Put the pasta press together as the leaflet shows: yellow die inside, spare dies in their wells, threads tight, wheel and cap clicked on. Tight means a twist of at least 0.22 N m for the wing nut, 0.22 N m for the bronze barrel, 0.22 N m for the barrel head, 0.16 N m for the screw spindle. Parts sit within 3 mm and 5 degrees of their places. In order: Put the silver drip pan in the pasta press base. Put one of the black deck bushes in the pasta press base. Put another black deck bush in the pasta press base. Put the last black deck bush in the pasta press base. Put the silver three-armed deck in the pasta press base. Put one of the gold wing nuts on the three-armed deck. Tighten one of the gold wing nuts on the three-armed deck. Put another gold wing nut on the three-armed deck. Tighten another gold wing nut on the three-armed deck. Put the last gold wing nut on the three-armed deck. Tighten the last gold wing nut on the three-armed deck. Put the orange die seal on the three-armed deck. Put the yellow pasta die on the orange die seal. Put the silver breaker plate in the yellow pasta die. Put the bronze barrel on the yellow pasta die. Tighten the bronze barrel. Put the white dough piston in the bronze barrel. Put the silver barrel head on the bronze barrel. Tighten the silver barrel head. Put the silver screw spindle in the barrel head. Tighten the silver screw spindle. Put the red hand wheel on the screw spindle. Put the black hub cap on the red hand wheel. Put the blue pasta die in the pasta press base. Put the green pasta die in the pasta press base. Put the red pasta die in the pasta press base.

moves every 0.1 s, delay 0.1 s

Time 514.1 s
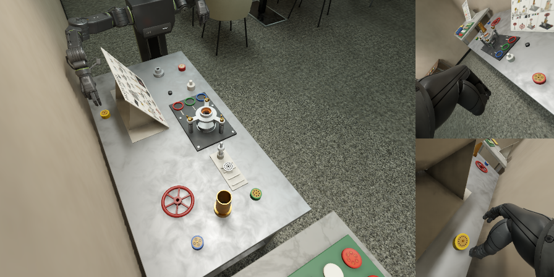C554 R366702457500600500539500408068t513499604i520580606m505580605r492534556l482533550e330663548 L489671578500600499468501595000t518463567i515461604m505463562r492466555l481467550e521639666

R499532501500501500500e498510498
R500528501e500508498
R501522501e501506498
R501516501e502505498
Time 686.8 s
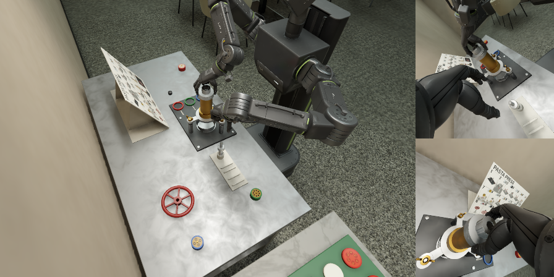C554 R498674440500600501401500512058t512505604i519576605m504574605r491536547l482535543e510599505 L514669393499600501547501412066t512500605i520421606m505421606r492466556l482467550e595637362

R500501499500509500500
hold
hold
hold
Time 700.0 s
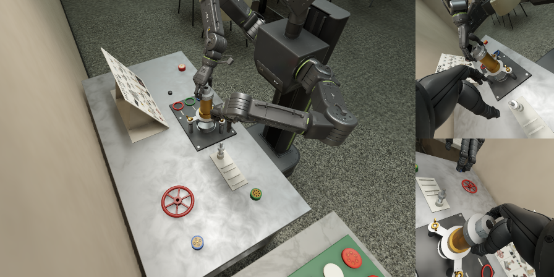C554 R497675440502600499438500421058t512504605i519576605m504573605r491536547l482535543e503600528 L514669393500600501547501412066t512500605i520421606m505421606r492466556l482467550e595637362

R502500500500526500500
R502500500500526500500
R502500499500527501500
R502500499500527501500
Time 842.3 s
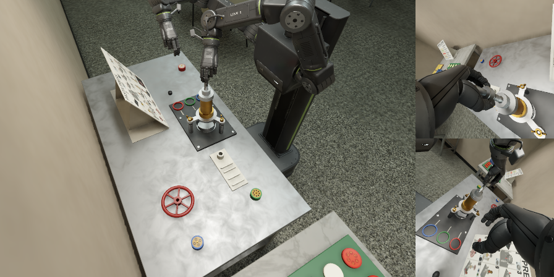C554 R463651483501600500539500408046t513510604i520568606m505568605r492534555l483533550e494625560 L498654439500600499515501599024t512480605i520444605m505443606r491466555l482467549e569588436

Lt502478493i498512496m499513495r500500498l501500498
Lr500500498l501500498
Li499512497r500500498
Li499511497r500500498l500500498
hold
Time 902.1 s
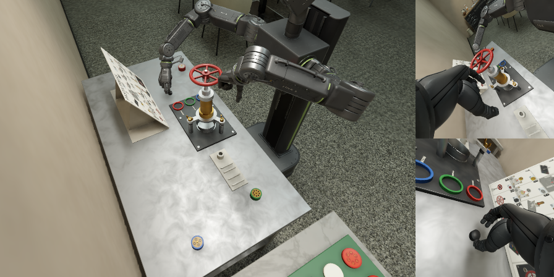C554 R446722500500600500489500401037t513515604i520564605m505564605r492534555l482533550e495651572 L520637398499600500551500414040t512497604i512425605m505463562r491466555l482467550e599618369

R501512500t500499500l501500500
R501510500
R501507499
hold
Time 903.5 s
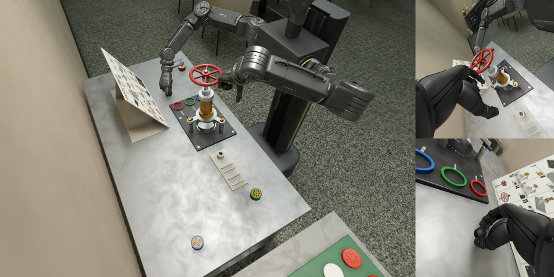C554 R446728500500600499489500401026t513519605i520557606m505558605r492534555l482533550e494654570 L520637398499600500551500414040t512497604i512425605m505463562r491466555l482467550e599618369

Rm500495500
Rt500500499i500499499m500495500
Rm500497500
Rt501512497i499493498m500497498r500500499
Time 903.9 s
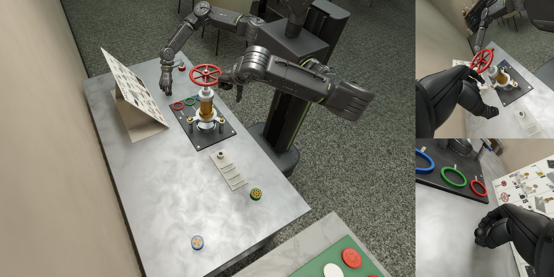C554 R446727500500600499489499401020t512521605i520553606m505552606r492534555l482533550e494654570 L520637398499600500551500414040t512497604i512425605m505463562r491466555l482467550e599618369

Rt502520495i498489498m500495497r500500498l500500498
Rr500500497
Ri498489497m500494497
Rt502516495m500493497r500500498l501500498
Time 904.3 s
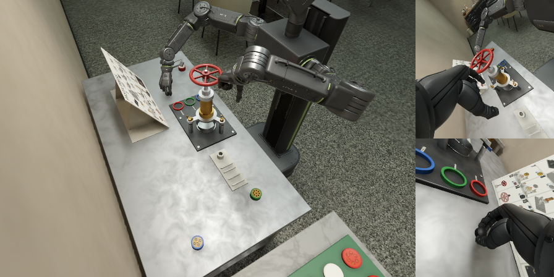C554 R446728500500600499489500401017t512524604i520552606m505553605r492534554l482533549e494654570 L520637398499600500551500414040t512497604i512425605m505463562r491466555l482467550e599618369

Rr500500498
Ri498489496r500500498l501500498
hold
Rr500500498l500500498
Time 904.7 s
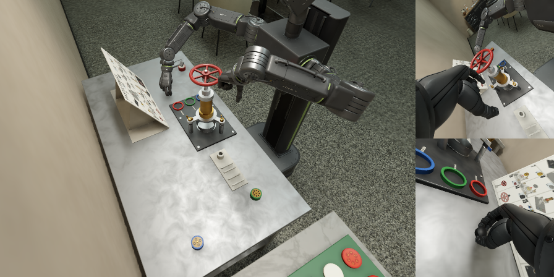C554 R446728500500600499489499401016t512523605i520552606m505552605r492533551l483533547e494654570 L520637398499600500551500414040t512497604i512425605m505463562r491466555l482467550e599618369

R501498500
R501490500
R501479499r500501498l500501499
R502465498
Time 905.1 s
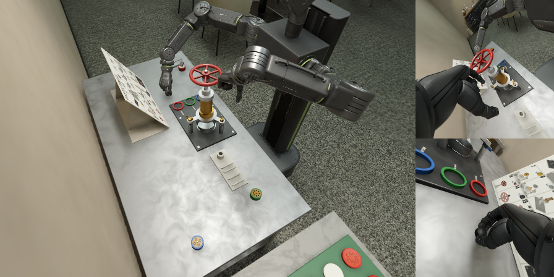C554 R446727500500600500489500401016t512523605i520552606m505552605r492533550l482533545e494653571 L520637398499600500551500414040t512497604i512425605m505463562r491466555l482467550e599618369

R504454496501500500500e505483506
R507447493e505482506
R510442491t503519494i498489496m499493497r499501499l500501499e505480505
R513440488t503521493i498488495m499492496e505481504
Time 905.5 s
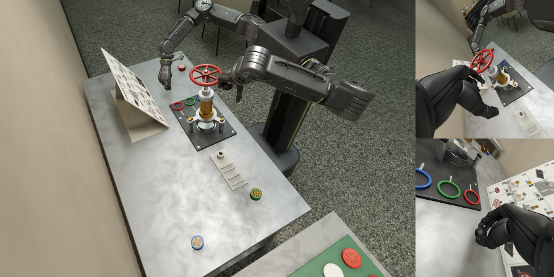C554 R447713498500600500489500401016t512523605i520552606m505552605r492534548l482534544e497648573 L520637398499600500551500414040t512497604i512425605m505463562r491466555l482467550e599617369

R515440486t503523492i498487495m499491496e504481502
R516440484r500501499e503482500
R517440483e501481497
R516440483e500480495
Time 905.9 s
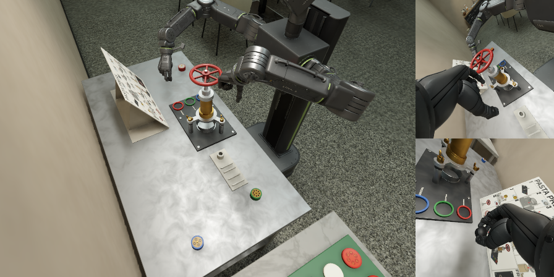C554 R450696494500600500489500401015t512524604i521551606m504552605r491535547l482535543e498643574 L520637398500600500551500414040t512497604i512425605m505463562r491466555l482467550e599617369

R516440483e499479492
R516440482e499478490
R517440481e498477488
R517441480e498476486
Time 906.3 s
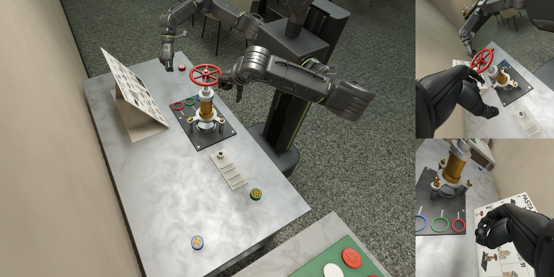C554 R455677489500600500489500401015t512524604i521551606m504552605r492536547l482535543e498637573 L520638398499600500551500414040t512497604i512425605m505463562r491466555l482467550e599617369

R517441481e499475485
R516441482e500474483
R517440482e500473482
R519442479e500472479
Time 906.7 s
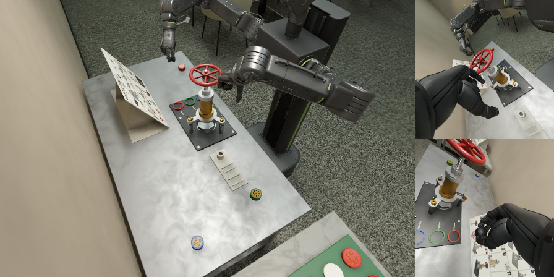C554 R460659483500600500489500401015t512524604i521551606m504552605r492536547l482535543e498629568 L520638398499600500551500414040t512497604i512425605m505463562r491466555l482467550e599618369

R523448474e500472477
R530461467e501473476
R535473461e501475474
R540485456t504522493i496486495r500501500e501477473
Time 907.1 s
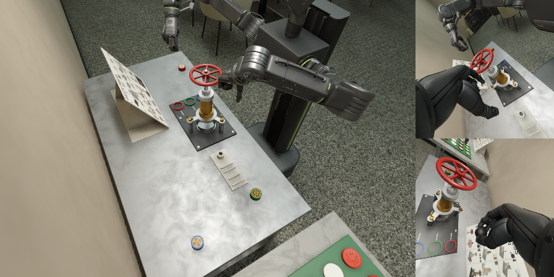C554 R468641473500600501489501401015t512524604i522551606m504552605r492536547l482535543e498618560 L520637398499600500551500414040t512497604i512425605m505463562r491466555l482467550e599618369

R543491453e500478471
R544494453e501479470
R544495454e502479468
R544496455e504479466
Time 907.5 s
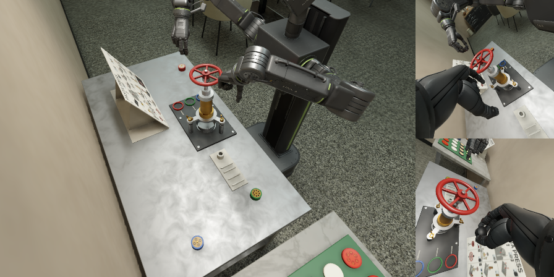C554 R480638459500600501489501401016t513524605i520552606m504552605r492536547l482535543e498611550 L520637398499600500551500414040t512497604i512425605m505463562r491466555l482467550e599617369

R542497455e505480464
R539499457e506482464
R534501462e506485467
R524506473
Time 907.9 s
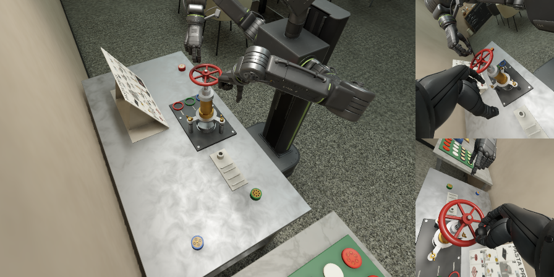C554 R492637446500600501489501401015t513524605i520552606m504552605r492536547l482535543e500606542 L520637398499600500551500414040t512497604i512425605m505463562r491466555l482467550e599617369

R514510484
R506510493
hold
hold
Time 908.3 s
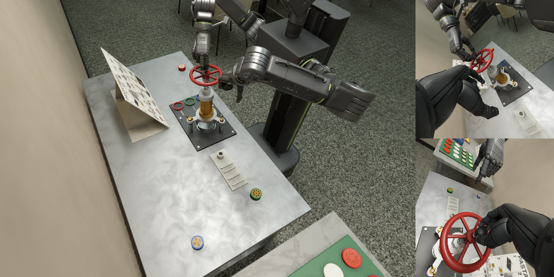C554 R497639438500600501489501401015t513524605i520552606m504552605r492536547l482535543e500604535 L520637398499600500551500414040t512497604i512425605m505463562r491466555l482467550e599618369

R501500501499500500500
hold
hold
hold
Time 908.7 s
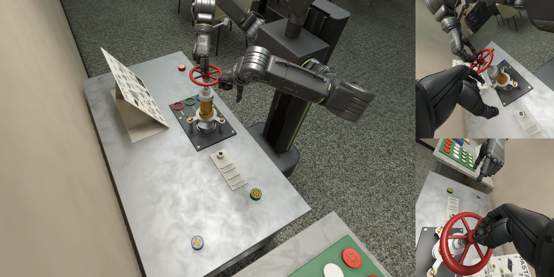C554 R498640438500600500489500401015t513524605i520552606m504552605r492536547l482535543e500604535 L520637398499600500551500414040t512497604i512425605m505463562r491466555l482467550e599618369

hold
Rt502522492m501492497
R501500502
hold
hold
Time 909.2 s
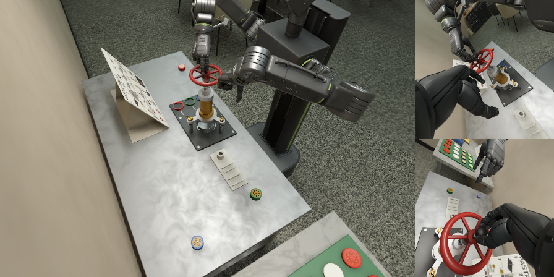C554 R498640438500600500489500401016t512524605i520552606m505552605r492536547l482535543e500604536 L520637398499600500551500414040t512497604i512425605m505463562r491466555l482467550e599618369

R500500501
hold
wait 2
R502500502
R502501503
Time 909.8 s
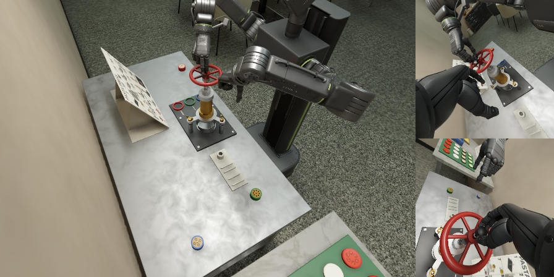C554 R497640438500600500489500401016t512524605i520552606m505552605r492536547l482535543e500604536 L520637398499600500551500414040t512497604i512425605m505463562r491466555l482467550e599618369

R502502504
R502503504
R501503503
R501503502
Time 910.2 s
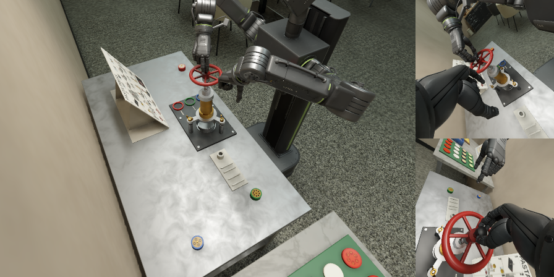C554 R498641439500600500489500401016t512524605i520552606m505552605r492536547l482535543e500604536 L520637398499600500551500414040t512497604i512425605m505463562r491466555l482467550e599618369

R501503501
R501503501
R501503501
R500502501
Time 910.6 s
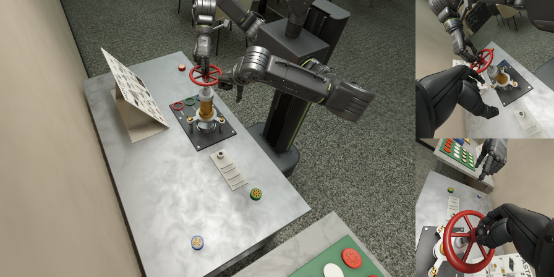C554 R498642439500600500489500401016t512524605i520552606m505552605r492536547l482535543e500605537 L520637398499600500551500414040t512497604i512425605m505463562r491466555l482467550e599618369

R500502501
hold
R501502501
R501502501t504522492
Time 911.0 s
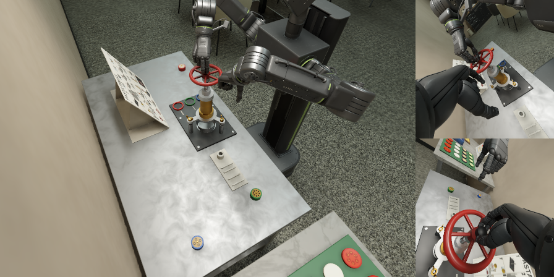C554 R498643439500600500489500401016t512524605i520552606m505552605r492536547l482535543e499605537 L520637398499600500551500414040t512497604i512425605m505463562r491466555l482467550e599618369

R501503501
hold
R501502501
R501503501
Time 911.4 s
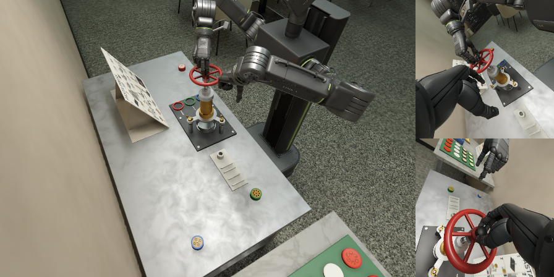C554 R498644439500600500489500401016t512524605i520552606m505552605r492536547l482535543e499605537 L520637398499600500551500414040t512497604i512425605m505463562r491466555l482467550e599618369

R500504501
R501499501
R500499501
hold
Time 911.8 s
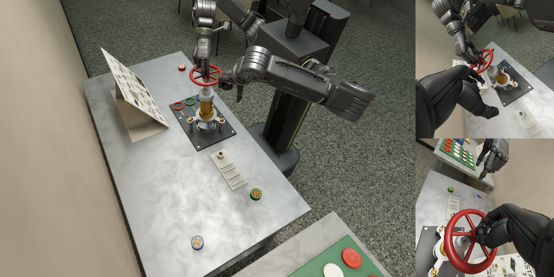C554 R498644439500600500489500401016t513524605i520552606m505552605r492536547l482535543e499605537 L520637398499600500551500414040t512497604i512425605m505463562r491466555l482467550e599618369

hold
hold
hold
Rt504524491i497484494m499491496
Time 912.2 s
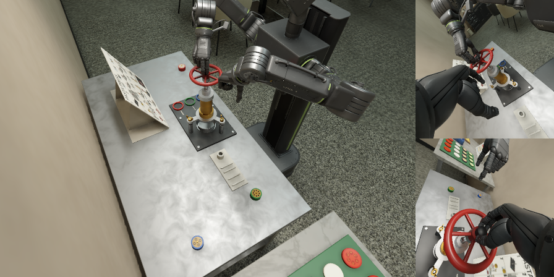C554 R498644439500600500489500401016t513524605i520552606m505552605r492536547l482535543e499605537 L520637398499600500551500414040t512497604i512425605m505463562r491466555l482467550e599618369

Rt505533484i496479490m499486493
Rt505534483m499485492
Ri495479490
R501501501
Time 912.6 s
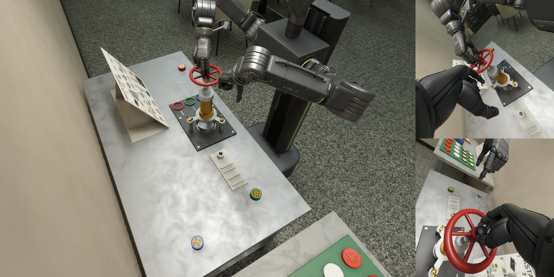C554 R498644439500600500489500401014t512525604i522551606m505552605r492536547l482535543e499605537 L520637398499600500551500414040t512497604i512425605m505463562r491466555l482467550e599618369

R501502501
Rt508530486i491482492m501487494
R501502501t510532484i490480491m500485493
R502503501t511532484i490480490
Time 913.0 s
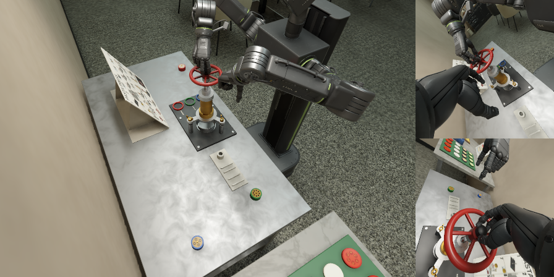C554 R498644439500600500489500401012t509526604i526549605m504552605r492536547l482535543e499605537 L520637398499600500551500414040t512497604i512425605m505463562r491466555l482467550e599618369

R501504501m500484492
R501505500
R501506500
R502507501i492477488
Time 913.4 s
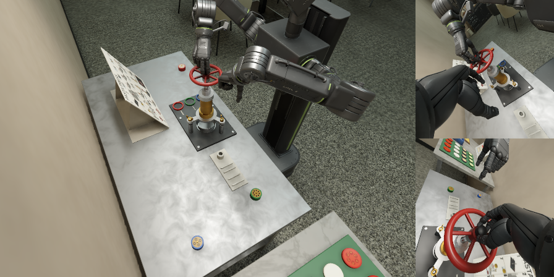C554 R498644439500600499489499401013t511526604i524550606m505551605r492536547l482535543e499606537 L520637398499600500551500414040t512497604i512425605m505463562r491466555l482467550e599618369

hold
R502508501t511534483m499485492
hold
R500509501i495479490
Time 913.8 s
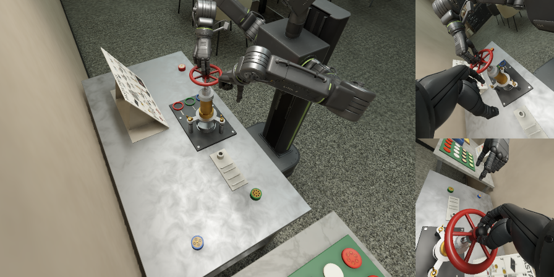C554 R498644439500600499489499401014t510525604i522550605m506552605r492536547l482535543e499606537 L520637398499600500551500414040t512497604i512425605m505463562r491466555l482467550e599618369

hold
R500500501500500500500t507535483i496483493
R499500501501500500500
hold
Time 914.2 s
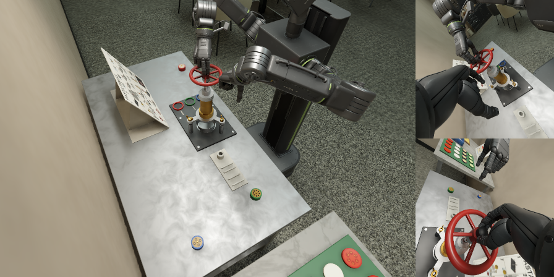C554 R498644439500600499489499401015t510524604i520550605m507552605r492536547l482535543e499606537 L520637398499600500551500414040t512497604i512425605m505463562r491466555l482467550e599618369

hold
hold
Ri495481492m497483492
hold
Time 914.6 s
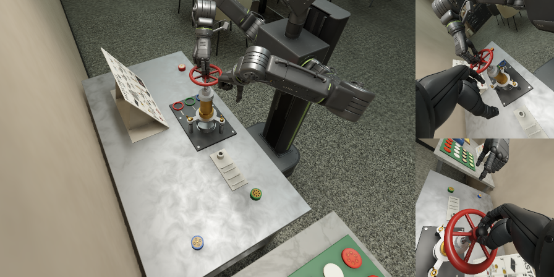C554 R498644439500600499489499401014t509525604i521550605m507553605r492536547l482535543e499606537 L520637398499600500551500414040t512497604i512425605m505463562r491466555l482467550e599618369

R501502502501500500500
R501504502
R501506501
R500508501i494480490m503486492
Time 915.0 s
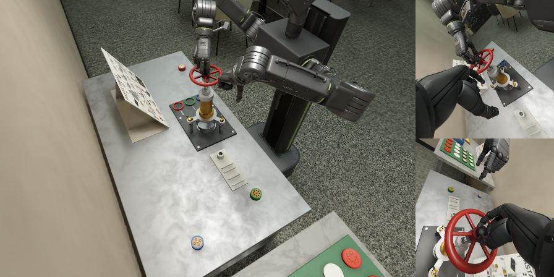C554 R498644439500600500489500401013t509525604i522550606m501550605r492536547l482535543e499606537 L520637398499600500551500414040t512497604i512425605m505463562r491466555l482467550e599618369

R500509501
hold
R500510501
R499511501t509534484i495483493
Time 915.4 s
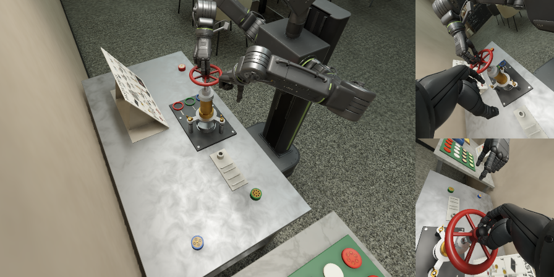C554 R498644439500600499489499401013t507525604i521550605m504552605r492536547l482535543e498606537 L520637398499600500551500414040t512497604i512425605m505463562r491466555l482467550e599618369

R499512501
hold
R497513502
R497514502502501500500
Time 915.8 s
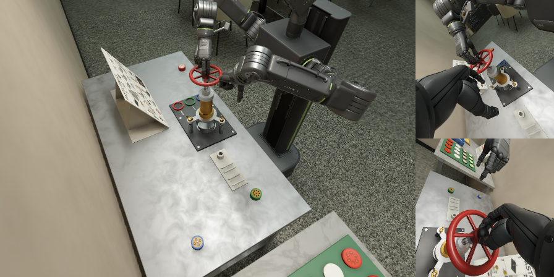C554 R499645439500600498489498401014t505524604i518549605m505553605r492536547l482535543e498606537 L521637398499600500551500414040t512497604i512425605m505463562r491466555l482467550e599618369

R497515503
R497516503
R496517502
R498501501500500500500
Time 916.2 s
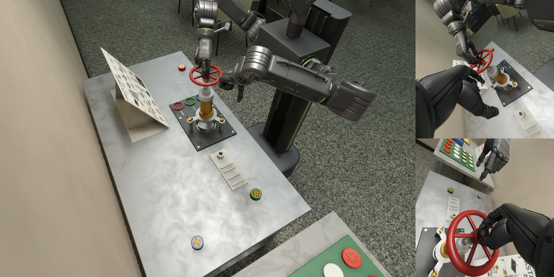C554 R499645439500600498489498401014t504524604i517549605m505552604r492536547l482535543e498606537 L521637398499600500551500414040t512497604i512425605m505463562r491466555l482467550e599618369

R497500502501500500500
hold
hold
hold
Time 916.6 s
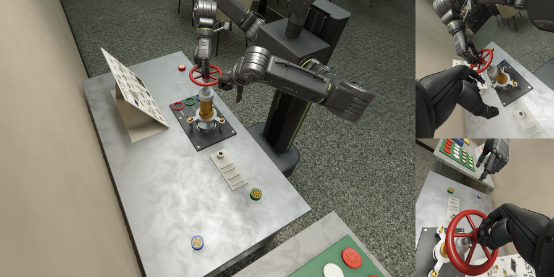C554 R499644439501600498489498401015t506524604i517550605m505552605r492536547l482535543e498607537 L520638398499600500551500414040t512497604i512425605m505463562r491466555l482467550e599618369

hold
R497501502503500500500t508533485m500485493
Rt507530488i500484494m500487495
R496501502t506527489i500485494m500488495
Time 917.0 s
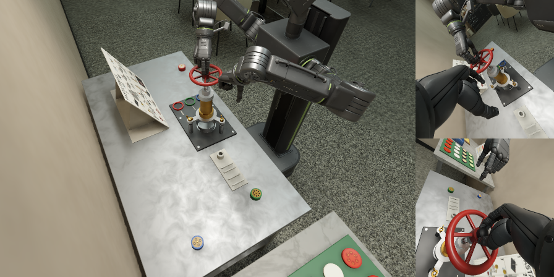C554 R498644439501600500489500401015t507524604i517551605m506553605r492536547l482535543e498606537 L520637398499600500551500414040t512497604i512425605m505463562r491466555l482467550e599618369

Rt506525491i500486495m499489495
R497501503501500500500t504524491i499487495
Rt503523492m499490495
R498501502t503522493m499490496
